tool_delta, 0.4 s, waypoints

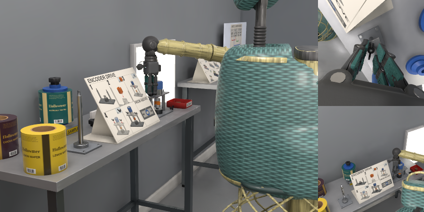R -42 375 2160, 0 100 -1, -39 1 92, 22. Camera 519, 0 21 98, 100 0 0

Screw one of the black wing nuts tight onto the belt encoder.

R501500491500501474503
